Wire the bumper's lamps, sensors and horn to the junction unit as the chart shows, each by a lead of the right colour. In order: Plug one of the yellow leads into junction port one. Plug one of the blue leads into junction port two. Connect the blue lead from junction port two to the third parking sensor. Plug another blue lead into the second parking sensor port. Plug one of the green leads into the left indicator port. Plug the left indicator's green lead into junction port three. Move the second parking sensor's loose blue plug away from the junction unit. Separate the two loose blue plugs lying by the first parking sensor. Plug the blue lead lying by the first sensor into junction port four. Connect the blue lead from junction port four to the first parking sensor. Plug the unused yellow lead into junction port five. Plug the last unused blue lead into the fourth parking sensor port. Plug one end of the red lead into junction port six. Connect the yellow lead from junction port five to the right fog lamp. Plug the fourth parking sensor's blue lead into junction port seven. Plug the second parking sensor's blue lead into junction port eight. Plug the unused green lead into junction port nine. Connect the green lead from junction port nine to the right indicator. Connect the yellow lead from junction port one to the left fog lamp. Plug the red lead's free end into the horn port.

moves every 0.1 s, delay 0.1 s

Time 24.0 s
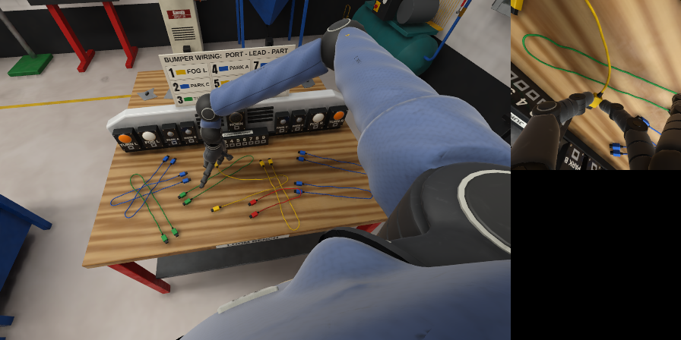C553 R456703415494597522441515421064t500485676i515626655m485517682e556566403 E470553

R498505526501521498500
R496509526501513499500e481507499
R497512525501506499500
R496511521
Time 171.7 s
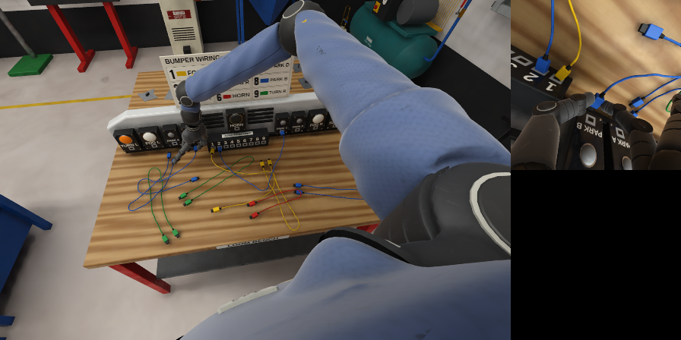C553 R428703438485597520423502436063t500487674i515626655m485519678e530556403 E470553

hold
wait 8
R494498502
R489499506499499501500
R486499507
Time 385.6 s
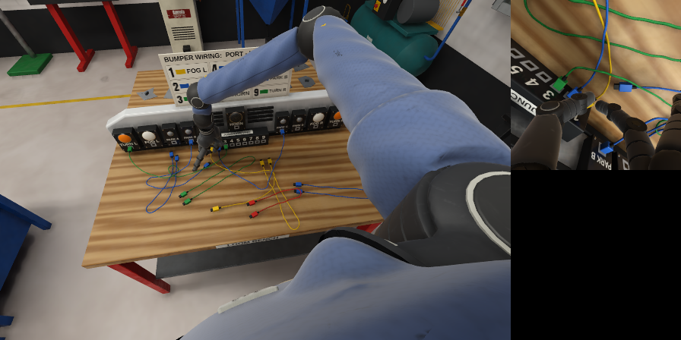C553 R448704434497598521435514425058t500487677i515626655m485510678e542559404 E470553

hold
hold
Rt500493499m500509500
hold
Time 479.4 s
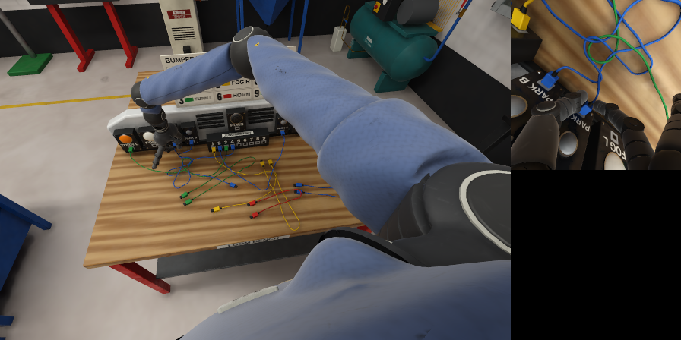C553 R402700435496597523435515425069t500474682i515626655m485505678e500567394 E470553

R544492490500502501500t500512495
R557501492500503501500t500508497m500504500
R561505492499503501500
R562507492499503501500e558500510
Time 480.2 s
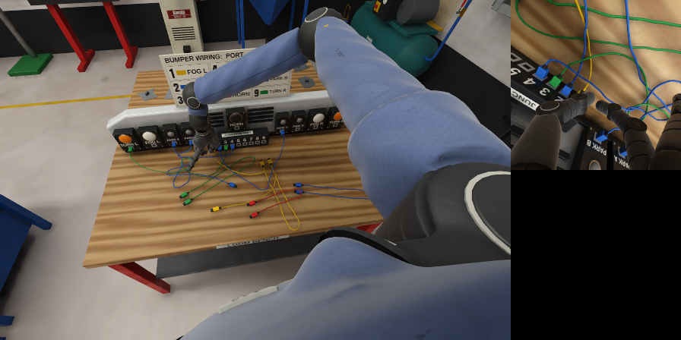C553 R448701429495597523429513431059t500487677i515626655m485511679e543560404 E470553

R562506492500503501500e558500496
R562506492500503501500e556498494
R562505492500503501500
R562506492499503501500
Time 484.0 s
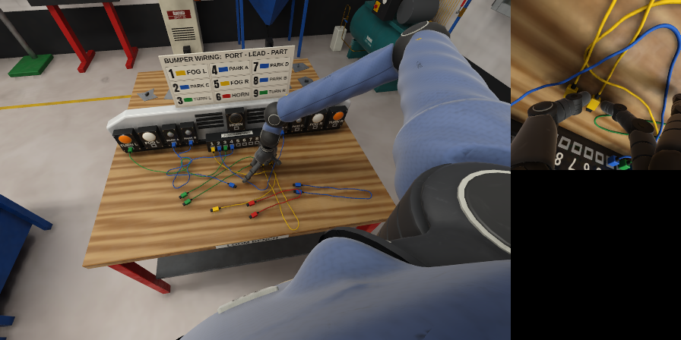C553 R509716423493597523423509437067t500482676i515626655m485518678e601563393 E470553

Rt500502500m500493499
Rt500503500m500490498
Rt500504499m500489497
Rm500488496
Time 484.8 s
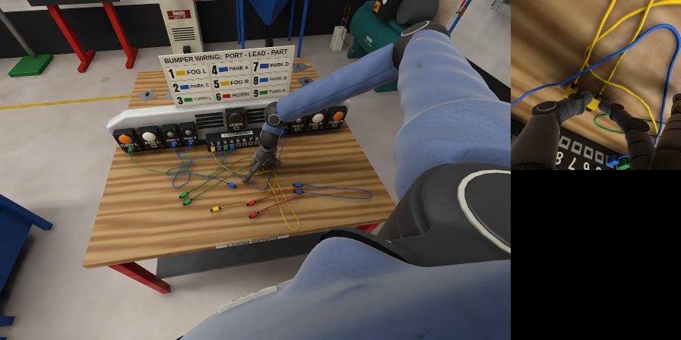C553 R509716423493597523423509437065t500483677i515626655m485515679e601563393 E470553

hold
R500490498
R500480498
R499474499
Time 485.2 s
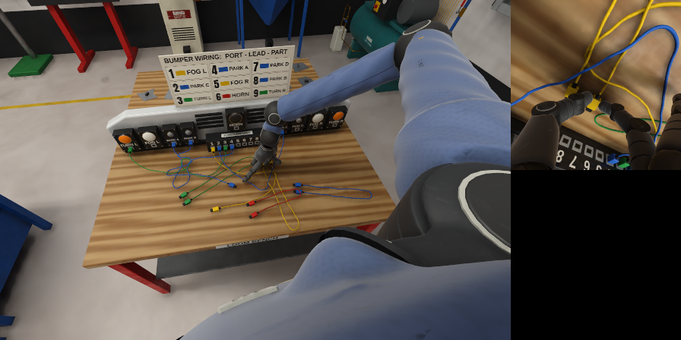C553 R509714423493597523423509437065t500483677i515626655m485515678e602563393 E470553

R499475499
R499483499
hold
hold
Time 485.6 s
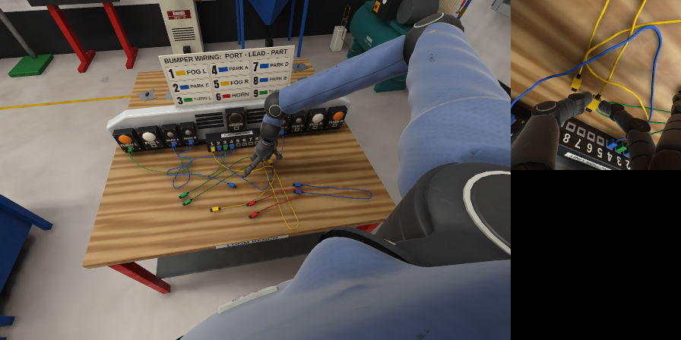C553 R509706423493597523423509437065t500483677i515626655m485515678e605559392 E470553

hold
R487497501500501500500
R472496505499503499500
R458495509498504499500e455502517
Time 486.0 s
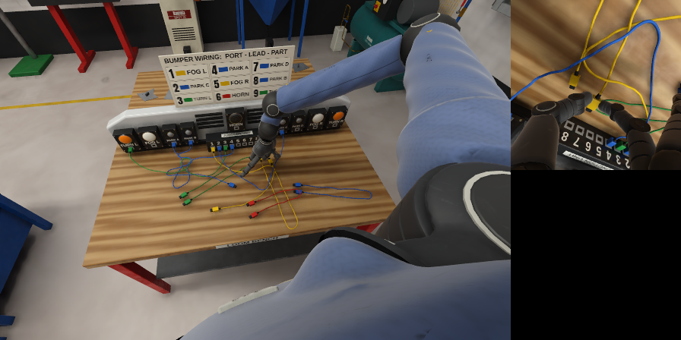C553 R505705424493597523422509438065t500483677i515626655m485515678e603559392 E470553

R452496514498505499500e448500518
R459501518499504499500
R472506522
R487510522500501500500
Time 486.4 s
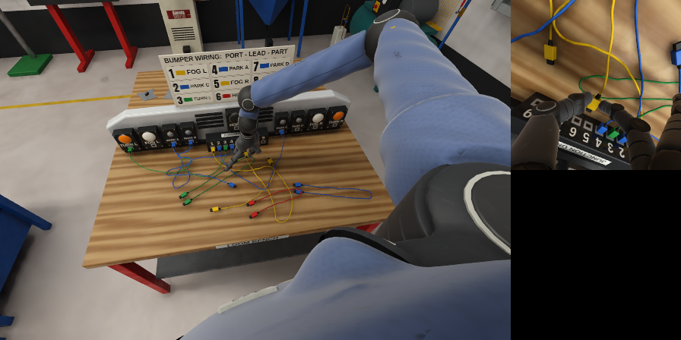C553 R489706431496598521419509442065t500483677i515626655m485515678e584559399 E470553

R495510520
R499507512
hold
hold
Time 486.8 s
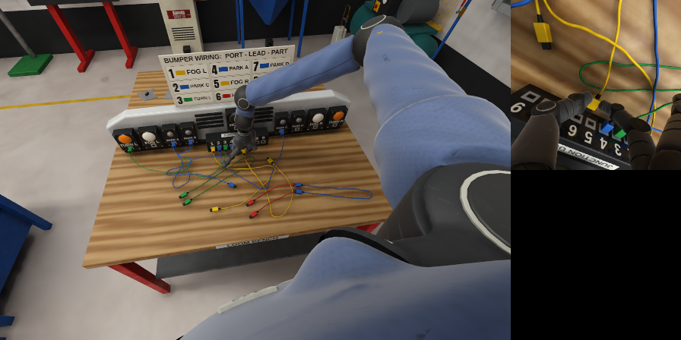C553 R486710438496598520418509443065t500483677i515626655m485515678e577563400 E470553

hold
R494497502501500499500
R488497505502499499500
R485497507502499499500
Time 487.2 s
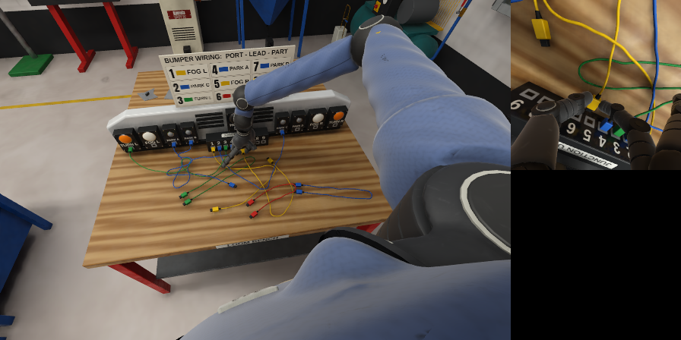C553 R484710439496598521419510443065t500483677i515626655m485515678e576563401 E470553

R487498507502499499500
R491497507
R496498506e490498502
R499498503e494499501
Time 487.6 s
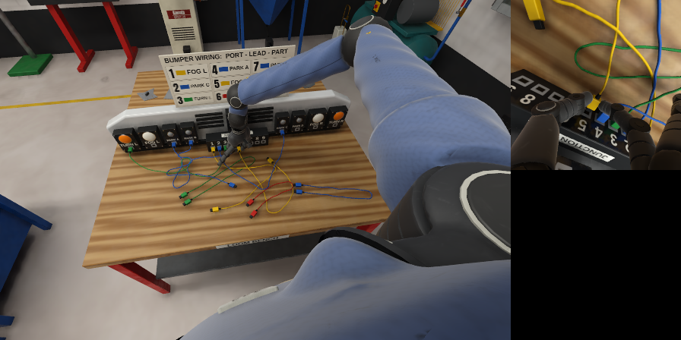C553 R480709442497597523419511442065t500483677i515626655m485515678e571563401 E470553

hold
hold
hold
hold
R499497499499500499500
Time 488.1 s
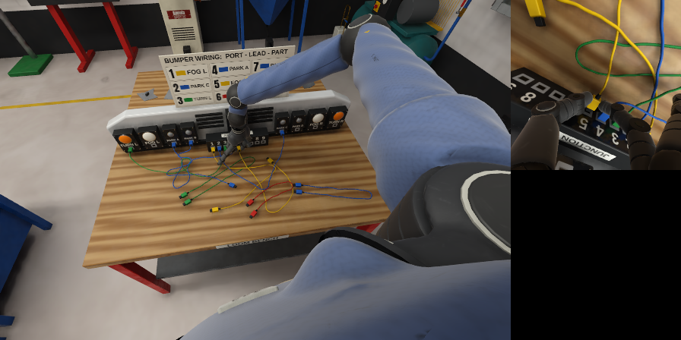C553 R480710443497597523419512442065t500483677i515626655m485515678e570563402 E470553

hold
R499497505499498499500
R500498509500496499500
R500498507500496500500t500501500m500499500
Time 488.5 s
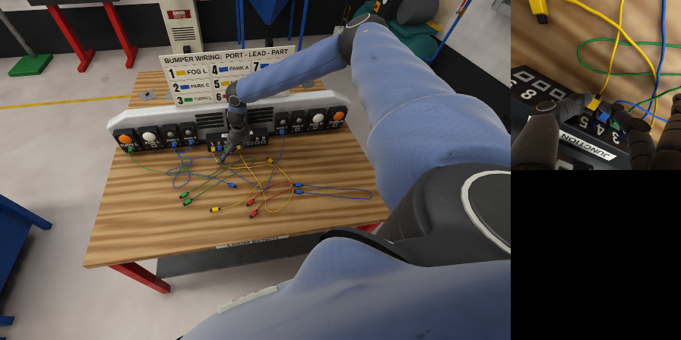C553 R480709444498598522421512440065t500483677i515626655m485516678e569562402 E470553

Rt500501500m500498500
Rt500502500m500497500
Rt500504500m500494499
Rt500505499m500493498
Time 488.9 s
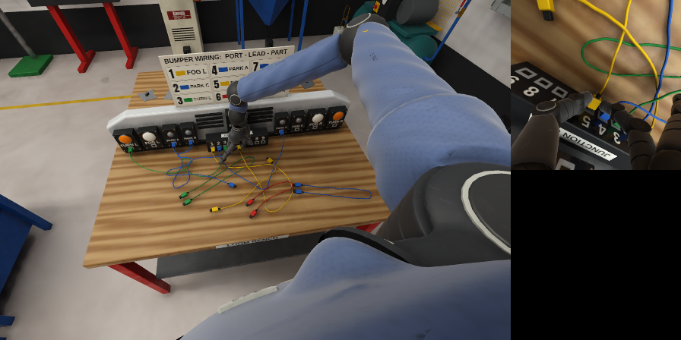C553 R480709446497598521423511437066t500483677i515626655m485516679e569562403 E470553

Rt500505499m500491498
Rt500506497m500490497
Rm500489497
Rt500507496m500488496
Rt500507496m500487495
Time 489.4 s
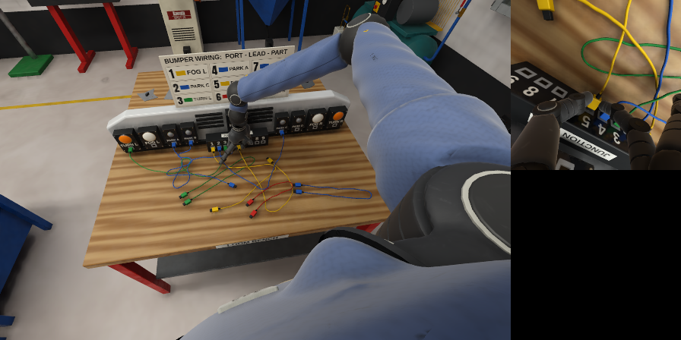C553 R480709446497598521423511437065t500483677i515626655m485516679e569562403 E470553

Rt500508496m500486495
Rm500486494
Rt500509496
Rt500510497
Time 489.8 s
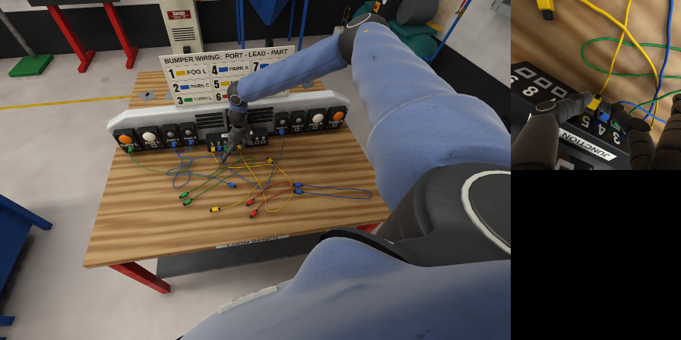C553 R480709446497598521423511437065t500483676i515626655m485515678e569562403 E470553

Rt500511497
Rt500511498m500486495
R497498503t500512498
Rm500487495
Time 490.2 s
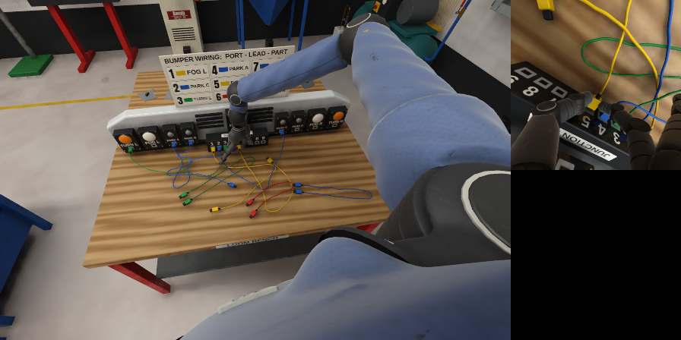C553 R480709446497598521423511437064t500484677i515626655m485515678e569562403 E470553

Rm500486495
R496499504t500510495m500485495
R496499505t500509493m500484494
Rt500508492
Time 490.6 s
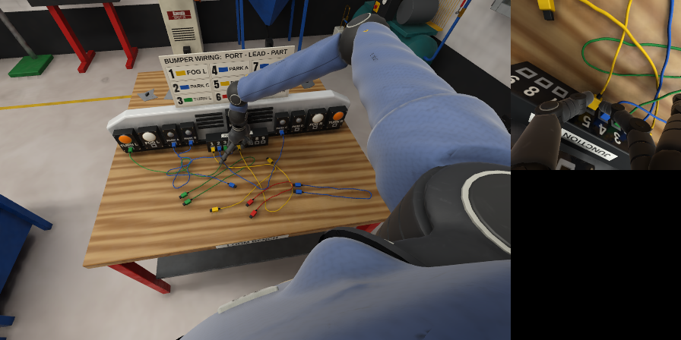C553 R480709446497598521423511437064t500485678i515626655m485516678e569562403 E470553

R496499505t500507492m500483494
Rt500507494m500484495
R496499504501502500500t500509496m500486496
Rt500511499m500488497
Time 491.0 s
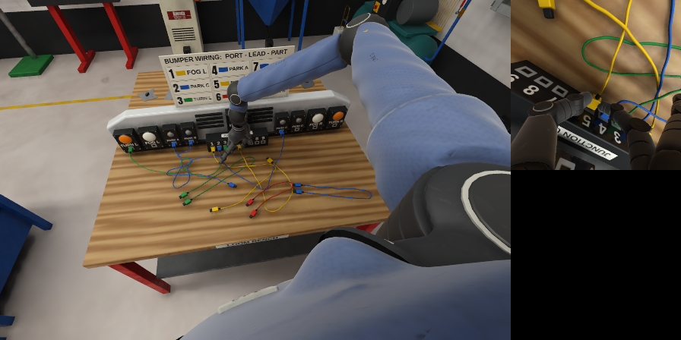C553 R480709446497598521423511437065t500482674i515626655m485514677e569562403 E470553

R498499503t500513501m500489498
Rm500490497
Rt500513500m500490497
Rt500510499m500489495
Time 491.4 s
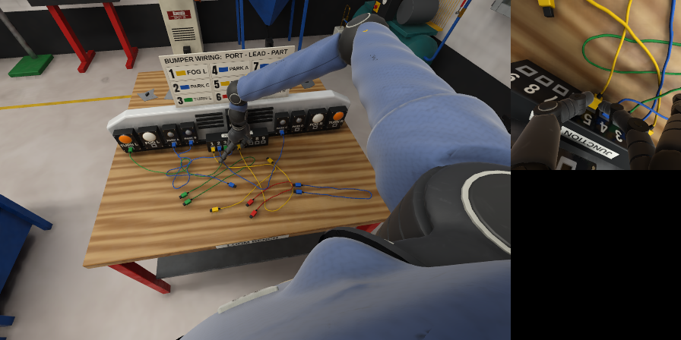C553 R480709447497598521422511438063t500485677i515626655m485516680e569562403 E470553

Rt500508497
R497500499
R497500497
hold
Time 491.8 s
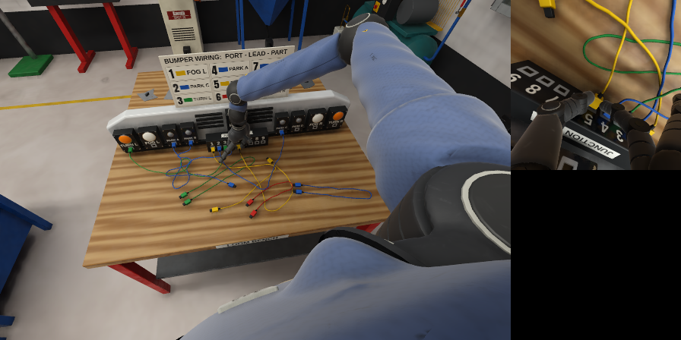C553 R480709447498598522422512438063t500486678i515626655m485517680e568562403 E470553

hold
Rt500496500m500500499
Rt500488498m500496498
Rt500491497m500495497
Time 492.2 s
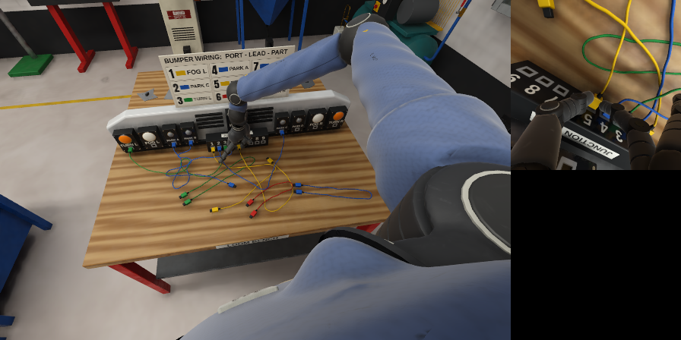C553 R480709446498598522422512439064t500485678i515626655m485516679e569562402 E470553

Rt500491496m500495497
Rt500491499
Rt500495502m500499500
Rt500498503m500501502
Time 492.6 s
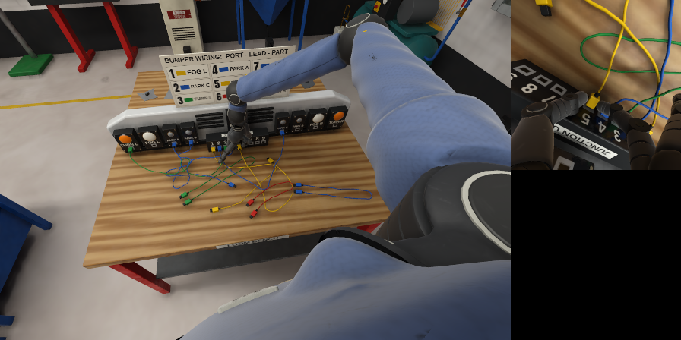C553 R480709446497598522422512438074t500472675i515626655m485512676e569562402 E470553

Rt500501502m500503503
Rm500504504
Rm500505503
Rm500505502
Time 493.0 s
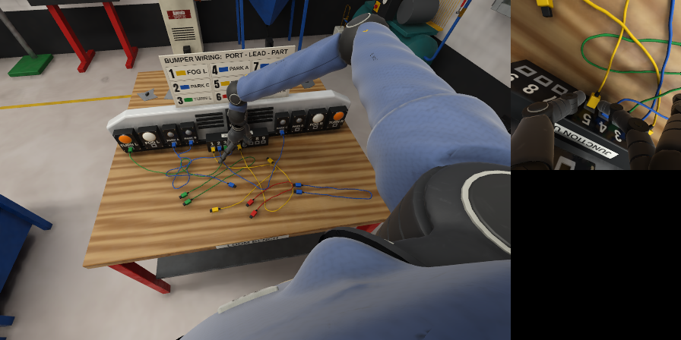C553 R480709446497598522422512438077t500471678i515626655m485514679e569562402 E470553

Rm500505500
Rm500505499
Rm500505498
R499499497m500504498
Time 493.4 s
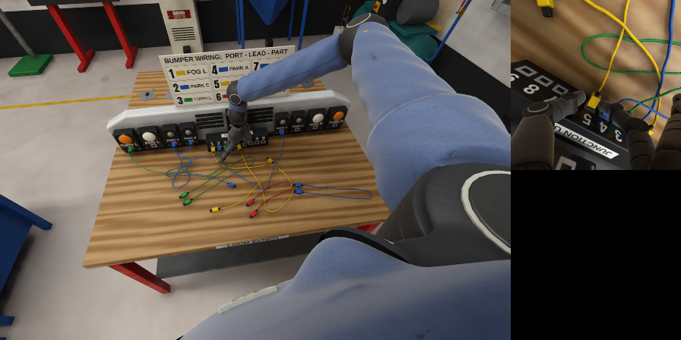C553 R480709446497598522422512438077t500471678i515626655m485515678e569562402 E470553

R500496494m500503499
R501493492m500502501
R501496491500497499500t500501500m500499502
R501502491500494499500t500502500m500497502
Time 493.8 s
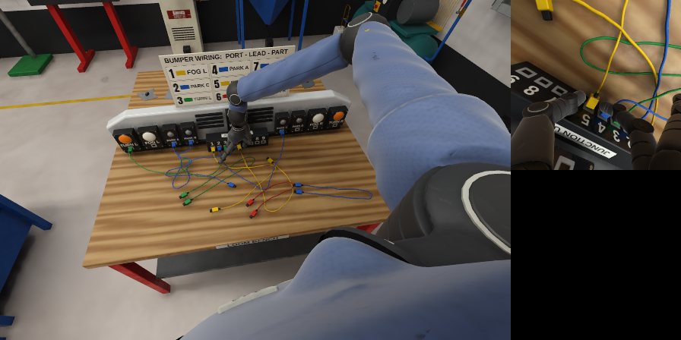C553 R480708445497598522422512438079t500471678i515626655m485518677e570562402 E470553

R501505492500492499500t500502499m500497501
R501506494500491498500t500502499
R500506495501491498500
R500505495501492499500
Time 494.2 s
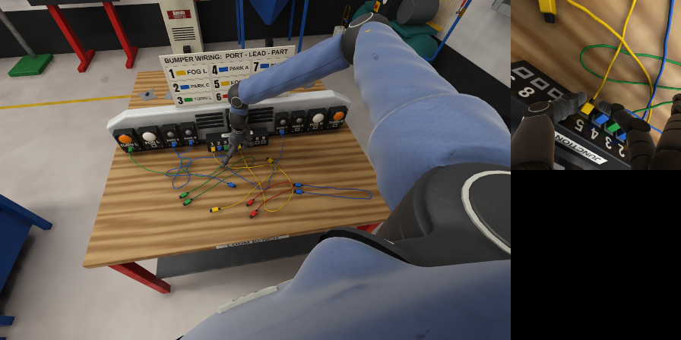C553 R481710442497598521430513430075t500473677i515626655m485515678e570562402 E470553

hold
hold
hold
R499499498t500515500m500496500
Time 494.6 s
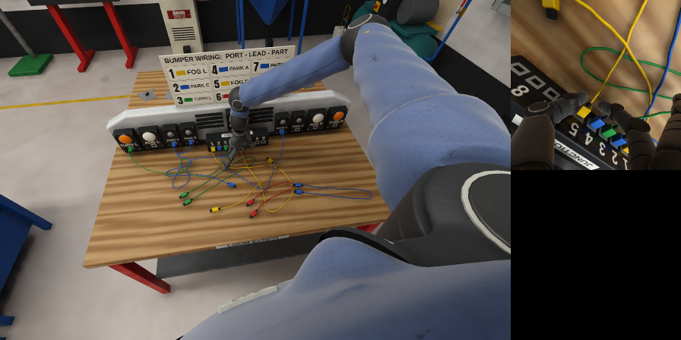C553 R481712441496598522435514425075t500473677i515626655m485515678e570563402 E470553

hold
hold
Rt500507499
Rt500507499
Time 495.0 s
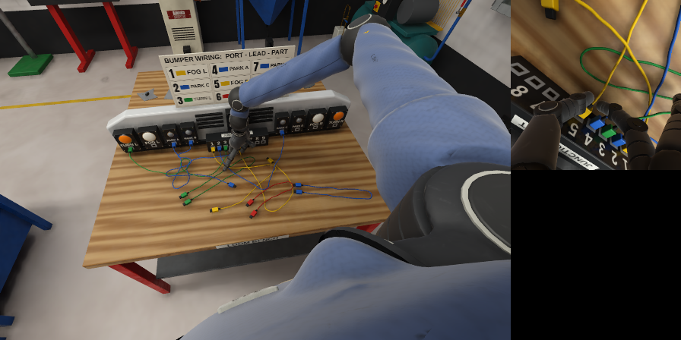C553 R481712441496598522435514425060t500486677i515626655m485512678e570563402 E470553

hold
Rt500501500
Rt500498500
Rt500497500
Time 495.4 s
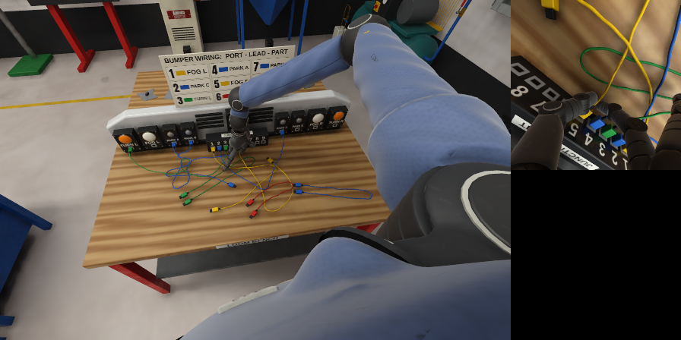C553 R481712441496598522435514425055t500491677i515626655m485511678e570563402 E470553

hold
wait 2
R501498500
R501497500
R499497501
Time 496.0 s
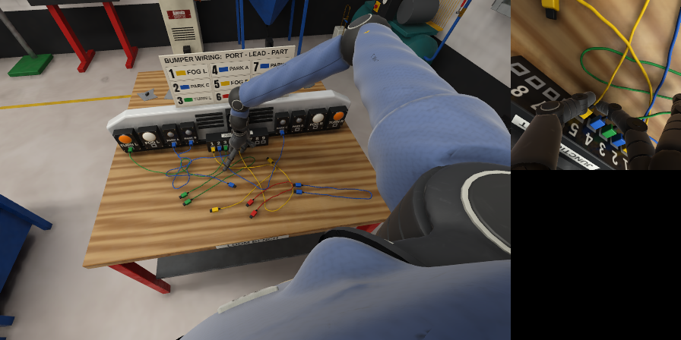C553 R481712441496598522435514425058t500488677i515626655m485511678e570563402 E470553

R496497502
R495497508e489498502
R496497512e488500502
R496497511500500500500t500497501m500499499
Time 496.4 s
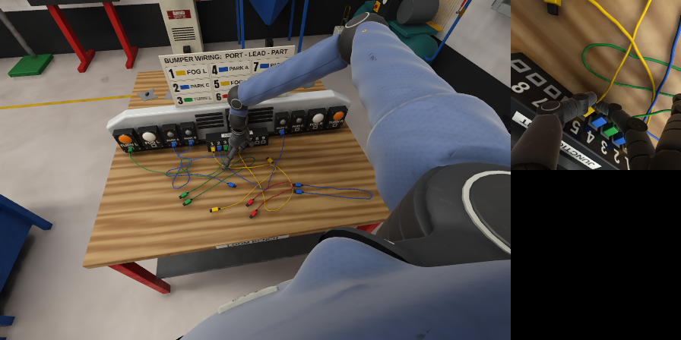C553 R480712443497598521435514425056t500491675i515626655m485512679e568562402 E470553

Rt500493502m500497498
Rt500489504m500494498
Rt500486505m500493498
Rt500484506m500492498
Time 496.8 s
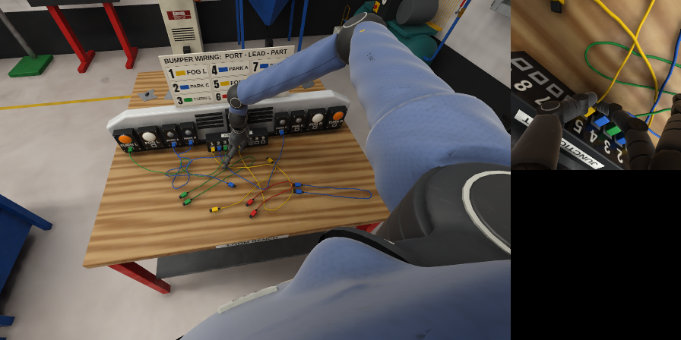C553 R480712445497598521435514425056t500490675i515626655m485511678e567562403 E470553

R496497504t500483506
R498497498t500483506
R500495491t500485505m500496499
R504485488501498500500t500490503m500501500
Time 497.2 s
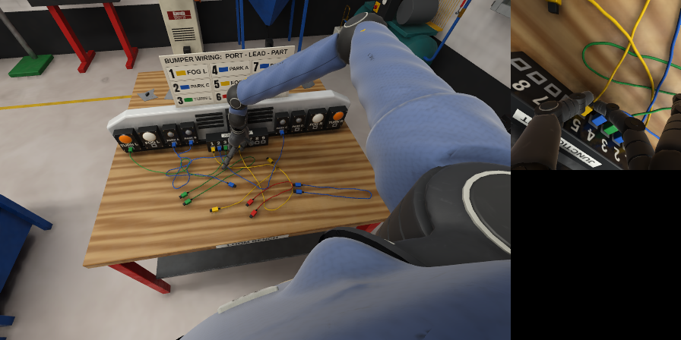C553 R480711443497598521435514426064t500480680i515626655m485506677e568562403 E470553

R509475486500496500500t500506498m500505501
R522477481500491501500t500512496
R536488475500485501500t500512496e547489490
R545495473500481501500e554491486
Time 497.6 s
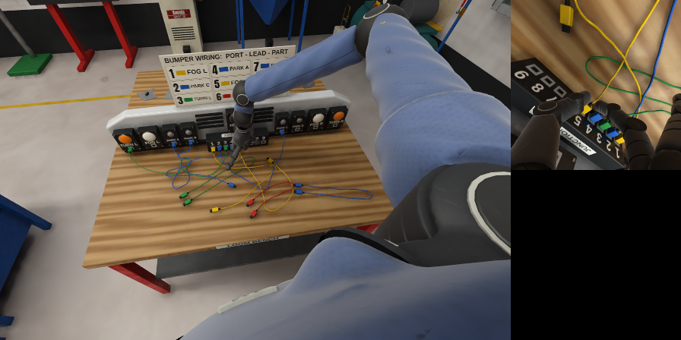C553 R487704436494598521442514420063t500483679i515626655m485510678e578557401 E470553

R546497473499480501500e555493483
R547499472499480501500t500502499e558496479
R547499472499480502500e557495476
R547500472499479502500e560502471
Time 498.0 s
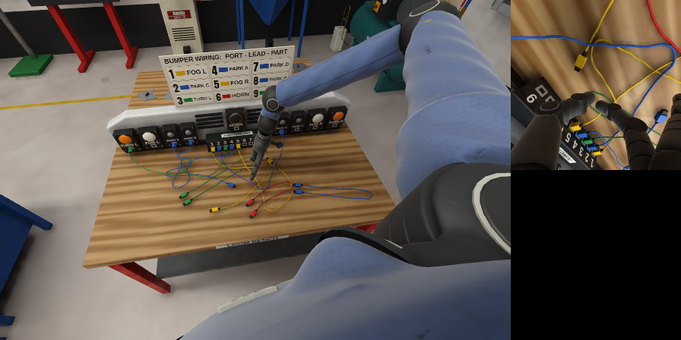C553 R506704425487597518468513406058t500488677i515626655m485510678e600554394 E470553

R547501472499479501500e564517464
R548501473499480501500e561518461
R549503473499480501500e551507464
R547504473499479501500e544498467
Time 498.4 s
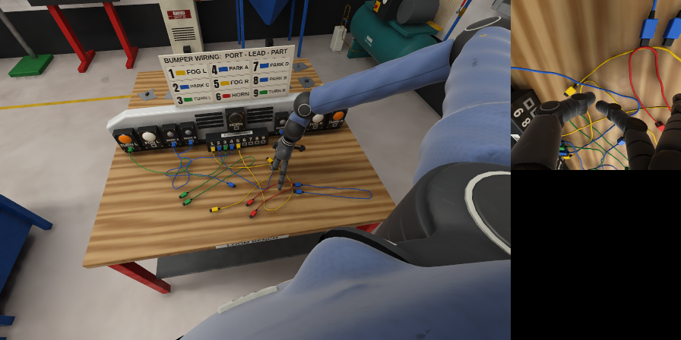C553 R526704414480597512498511401058t500488676i515626655m485510678e626557380 E470553

R546505473499479501500e540498467
R545505473499481501500e538504465
R542504475499482501500
R533504480499486501500
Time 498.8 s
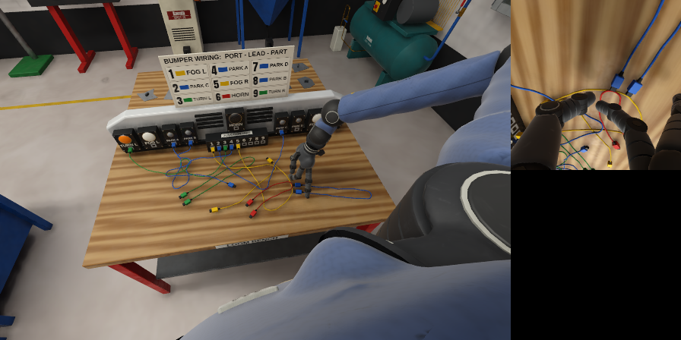C553 R545707403477597504527510404058t500488676i515626655m485510678e644557365 E470553

R523502487499490500500
R511501493499495500500
R503499497
hold
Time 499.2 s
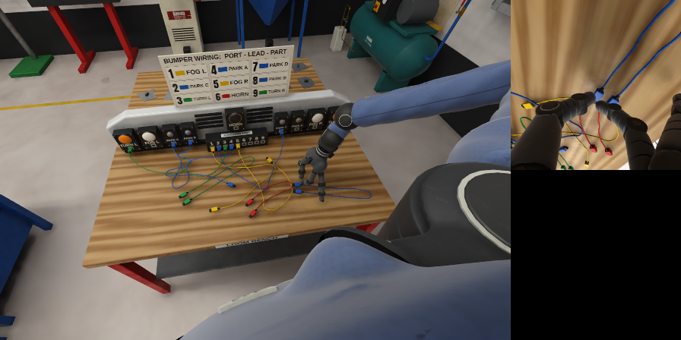C553 R553708398475597500539510408058t500488676i515626655m485510678e651557358 E470553

hold
Rt500488500m500509500
hold
Rm500509500
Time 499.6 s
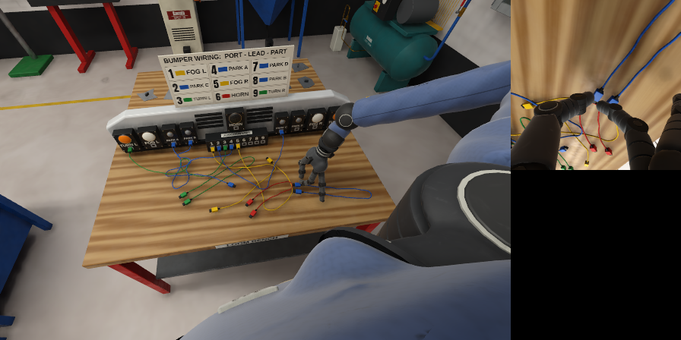C553 R554708398475597500538510408065t500483677i515626655m485514678e651557357 E470553

Rm500506500
Rm500504500
hold
hold
hold
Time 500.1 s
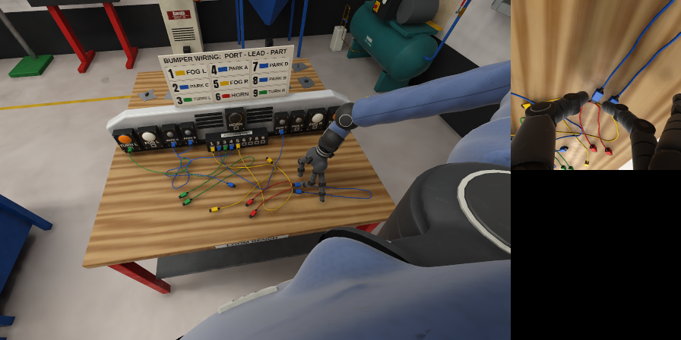C553 R554708398475597500538509408075t500476676i515626655m485522678e651557358 E470553

hold
R506506495
R511513491
R509516492
R502513496
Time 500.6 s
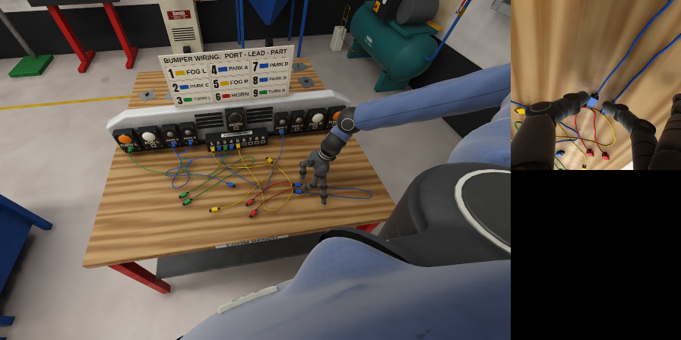C553 R557712396476597500538509408075t500476676i515626655m485522678e652557357 E470553

R494508498
R489503500
R487500500
R489500499
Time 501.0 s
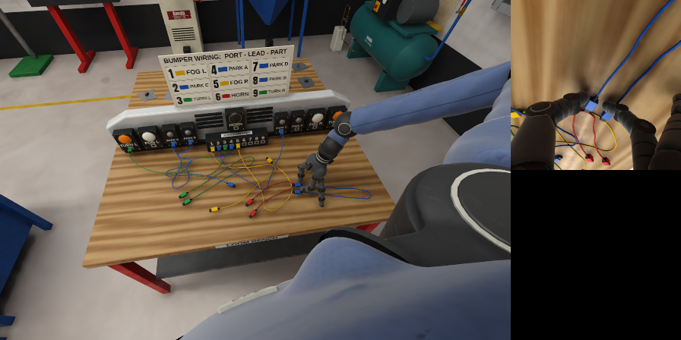C553 R554715396475597500538509408075t500476676i515626655m485522678e649559359 E470553

R494500498
R498499498
Rm500501501
Rm500502501
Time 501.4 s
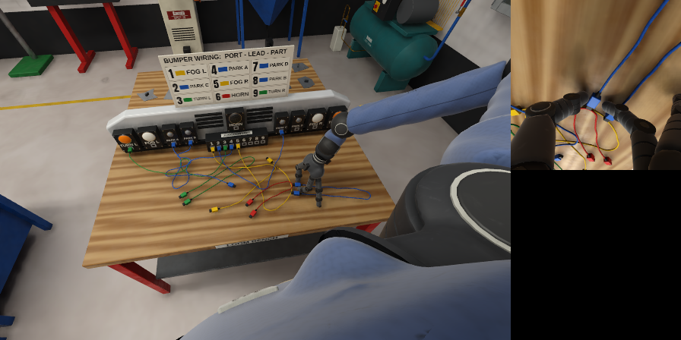C553 R552716396475597500538509408075t500476676i515626655m485522678e648559361 E470553

Rm500503502
hold
Rt500508500m500493501
Rm500492501
hold
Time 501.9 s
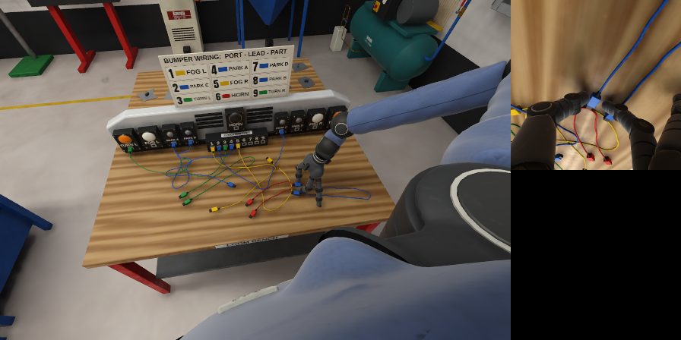C553 R552716396475597500538509408071t500480676i515626655m485520679e648559361 E470553

Rm500491500
Rt500504500m500490499
Rt500506499m500489497
Rt500508498m500489495
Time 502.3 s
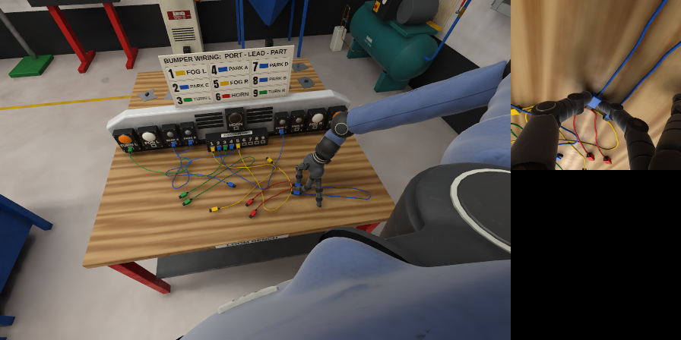C553 R552715396475597499538509408066t500482678i515626655m485515680e648559361 E470553

Rt500509497m500493496
Rt500510496m500496497
Rt500510495m500497497
Rt500510495m500496497
Rt500508496m500493496
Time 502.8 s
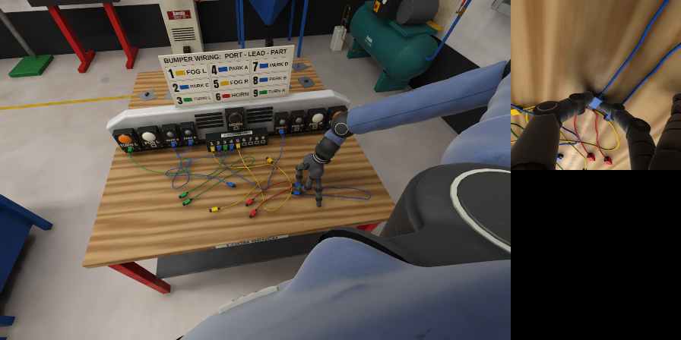C553 R552716396475597500538510408064t500485676i515626655m485517679e648559361 E470553

Rt500506497m500489495
R503498498
R509495499
R516492499
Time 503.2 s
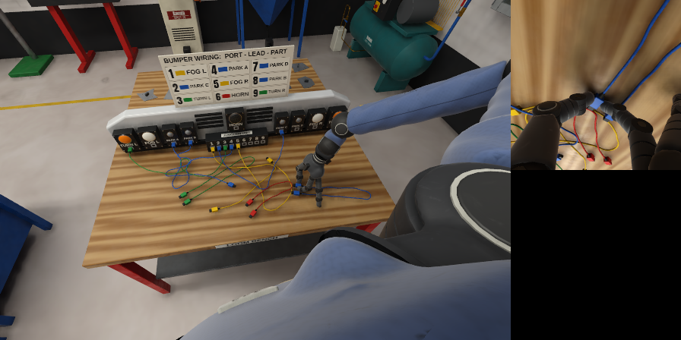C553 R552716396475597500538509408064t500486675i515626655m485518678e648559361 E470553

R520489498
R518484497
R510477498
R502476499
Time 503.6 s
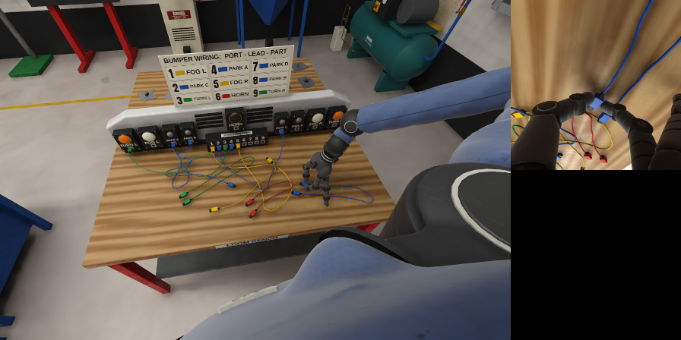C553 R560712396475597500538510408064t500486675i515626655m485518678e654557354 E470553

R499486499500499499500
hold
hold
R500498499
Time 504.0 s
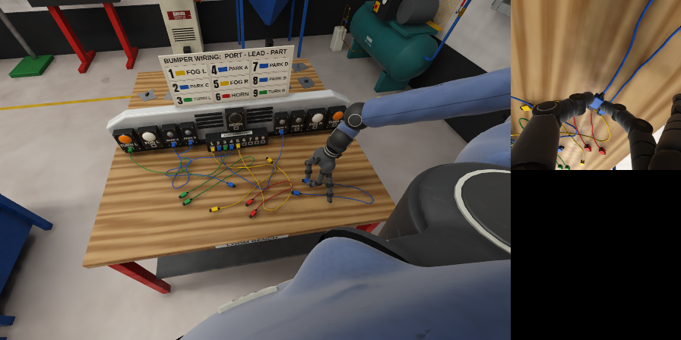C553 R561706396476597500539510409064t500486675i515626655m485518678e657556352 E470553

R500497501500502500500
R501496508500507500500
R501495518500513500500
R502493527500520500500
